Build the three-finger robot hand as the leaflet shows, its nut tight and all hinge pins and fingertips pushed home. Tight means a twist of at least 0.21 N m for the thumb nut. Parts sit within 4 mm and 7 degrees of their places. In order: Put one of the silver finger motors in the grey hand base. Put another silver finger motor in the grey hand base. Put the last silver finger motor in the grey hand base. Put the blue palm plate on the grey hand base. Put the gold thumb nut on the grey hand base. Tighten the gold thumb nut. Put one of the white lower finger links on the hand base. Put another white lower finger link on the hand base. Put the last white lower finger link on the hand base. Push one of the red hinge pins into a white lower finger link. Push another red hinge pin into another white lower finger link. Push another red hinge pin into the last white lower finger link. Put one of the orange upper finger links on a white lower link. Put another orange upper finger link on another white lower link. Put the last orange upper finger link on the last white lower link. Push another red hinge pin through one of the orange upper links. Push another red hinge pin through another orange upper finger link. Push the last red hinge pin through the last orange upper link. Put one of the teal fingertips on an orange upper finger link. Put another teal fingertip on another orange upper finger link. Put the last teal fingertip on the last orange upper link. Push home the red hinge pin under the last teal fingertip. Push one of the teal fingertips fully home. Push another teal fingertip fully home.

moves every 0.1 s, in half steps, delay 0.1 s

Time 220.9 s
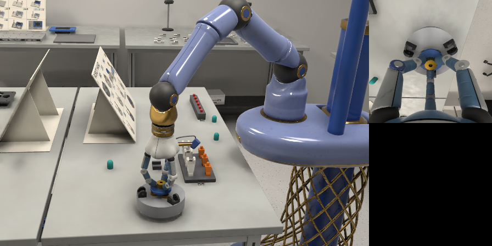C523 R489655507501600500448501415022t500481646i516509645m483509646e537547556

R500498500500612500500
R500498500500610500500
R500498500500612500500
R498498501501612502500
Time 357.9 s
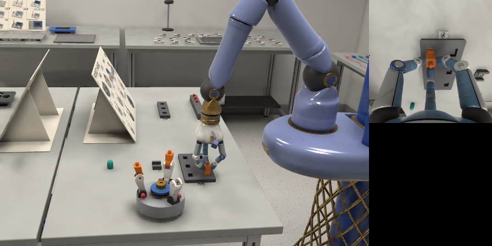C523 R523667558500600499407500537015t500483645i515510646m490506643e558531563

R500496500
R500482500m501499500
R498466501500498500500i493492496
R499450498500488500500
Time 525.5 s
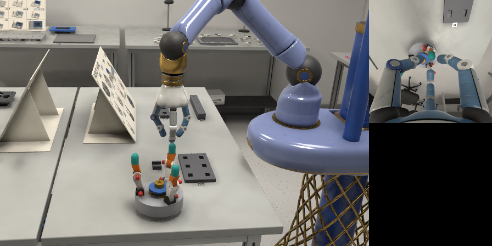C523 R497628526500600501591500460033t500476646i521512646m479512646e537538590

R500508500500500500500
hold
R498502501
R500502500
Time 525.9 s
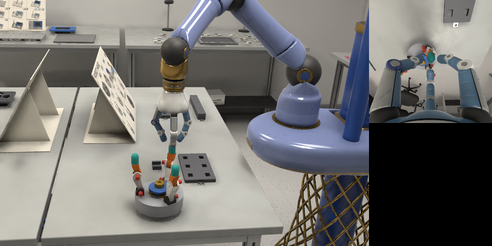C523 R497630526500600501591500459033t500476646i521512646m479512646e536539590

hold
hold
hold
R501512502
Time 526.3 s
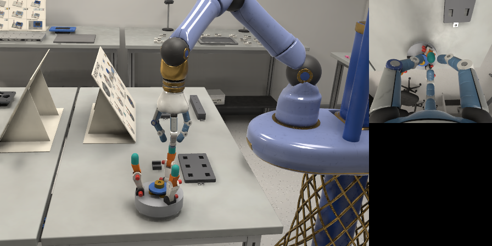C523 R497631526500600501591500459033t500476646i521512646m479512646e536539590

R502522503
R502526503
R502522503
R502514503
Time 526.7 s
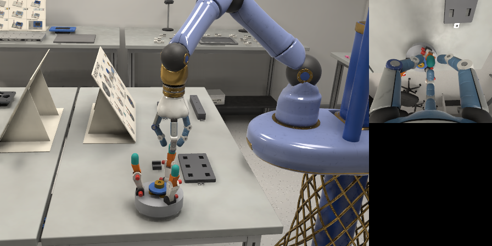C523 R498635527500600501591500460033t500476646i521512646m479512646e535540589

R502506503
R501502502
hold
hold
hold
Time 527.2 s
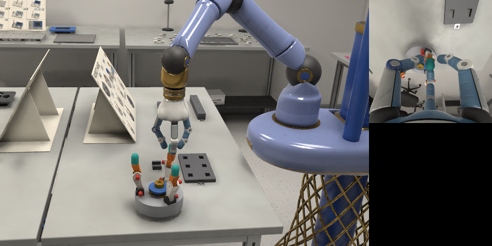C523 R498636527500600501591500459033t500476646i521512646m479512646e535541590

Rt500505500i496498500m504498500
Rt500511500i491495500m509495500
Rt500511500i490494500m509495500
Rt500501499i498499499m502499499
Rt500505497i493496496m508495496
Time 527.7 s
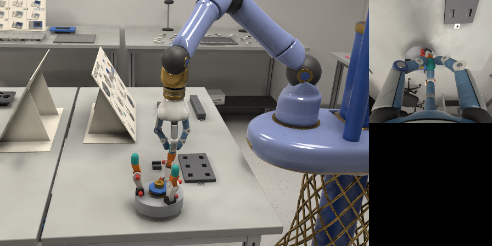C523 R498636527500600501591500459017t500484647i514508647m485509647e535541590

Rt500511494i487492492m514492492
Rt500514493i483490490m517490490
Rt500513494
Rm516490490
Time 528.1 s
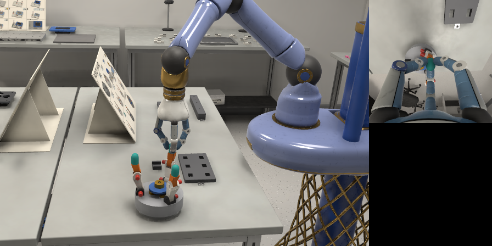C523 R498636527500600501591500459014t500485645i513507645m487508645e535541590

hold
hold
R498500497
R495502491
R494502490
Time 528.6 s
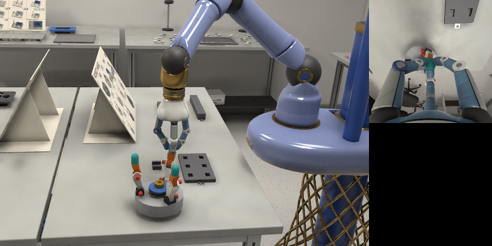C523 R497637526500600501591500459014t500486645i513507645m487508645e534541589

R496502489
Rt500514493i483491490m518490489
hold
hold
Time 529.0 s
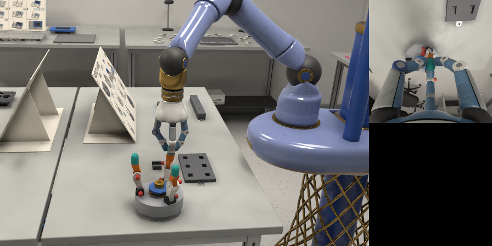C523 R497637525500600501591500459013t500486645i513507645m487508645e534542588

R499498498502500499500t500507497i491495496m509495496
R499492498503500498500t500499500i500499500m500499500
Rt500499500i501500500m499500500
R500496500t500498500i501501500m499501500
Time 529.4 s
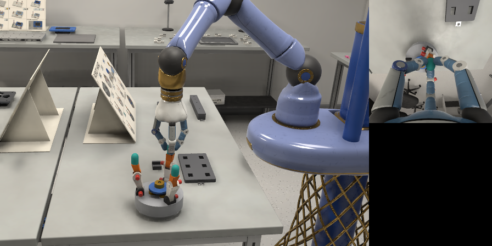C523 R497636525501600503591500459017t500484646i514508646m485508646e534542587

Rt500499499i501501499m499501499
Rt500498499i502501499m498501499
Rt500497500i503501500m497501500
Rm498501500
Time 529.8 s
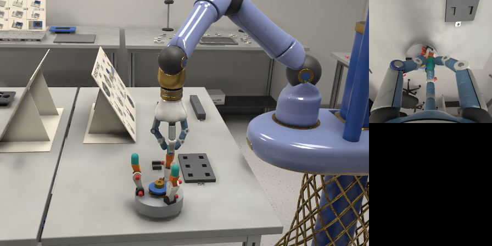C523 R497636525501600503591500459021t500482645i516509645m483509645e534542587

Rt500497501i503502501m498501501
Rt500497501m498501501
Ri502502501m498501501
hold
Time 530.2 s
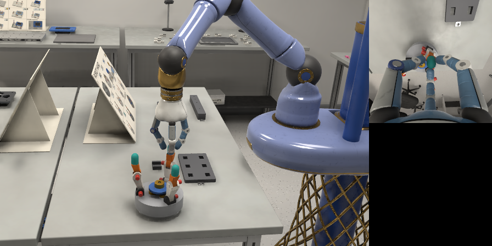C523 R497636525501600503591500459028t500478646i519511646m481511646e534542587

R500488500t500497500i503501500m498502500
R502472499i502501500
R503460493
R504460484
R506466459
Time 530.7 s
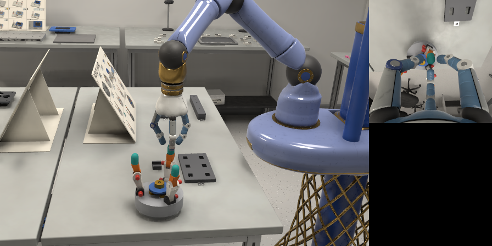C523 R497630524501600503591500459032t500475646i521512646m479512646e536540586

R505472431
R508482412498500501500
R512494400497500502500e487528436
R514504407e488530437
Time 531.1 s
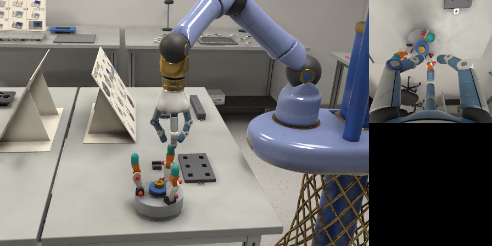C523 R499625509501600502591500459032t500475646i521512646m479512646e534543575

R512514427e490528448
R508522455
R504526479
R500520493
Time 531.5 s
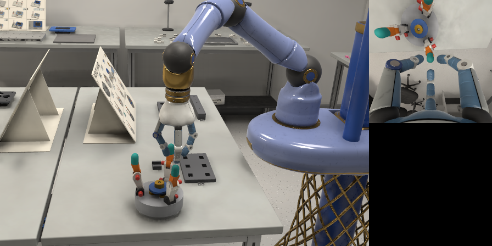C523 R501628496501600502591500459032t500475646i521512646m479512646e532548566

R500512500498500501500
hold
R501502502
hold
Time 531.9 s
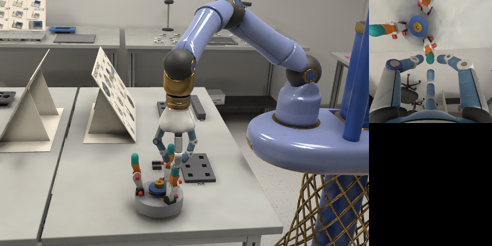C523 R501630495500600501591500459032t500475646i521512646m479512646e532548567

R500500500
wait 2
R500502500
R500512500
R499522498
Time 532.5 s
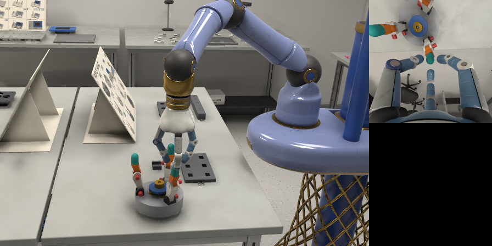C523 R501631495500600501591500459032t500475646i521512646m479512646e532549566

R499524498
R501522497
R499514498
R500506500
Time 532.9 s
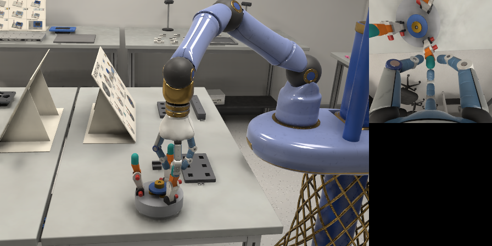C523 R501636495500600501591500459032t500475646i521512646m479512646e531551565

hold
R501500502
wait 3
Rt500505500i496498500m504497500
Rt500511500i491495500m509494500
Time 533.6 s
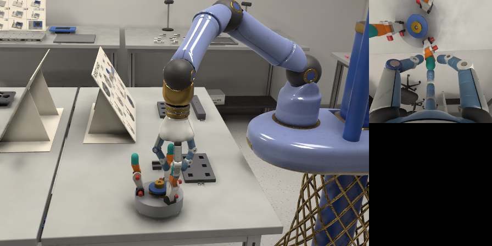C523 R501636495500600501591500459032t500475646i521512646m479512646e531551566

Rt500511500i490494500m510494500
Rt500502499i497498499m503498499
Rt500506497i491495495m509495495
Rt500512493i484491490m516491490
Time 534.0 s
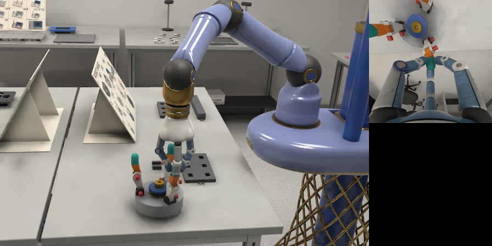C523 R501636495500600501591500459018t500483646i515508647m485508647e531551566

Rt500516492i481489488m519489488
Rt500514493i482490489m518490489
hold
hold
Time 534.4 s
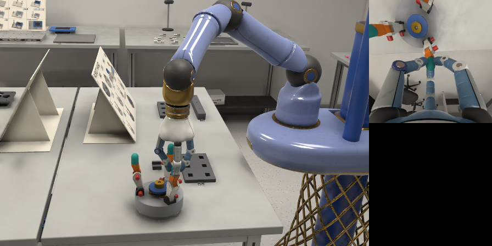C523 R501636495500600501591500459014t500485645i513507645m487507645e531551566

R498500504
R497502507
R496504509
R495504508
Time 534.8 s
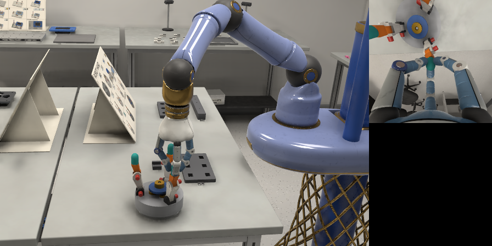C523 R500637496500600501591500459014t500485645i513507645m487507645e530551566

R496504505
R498504504
hold
hold
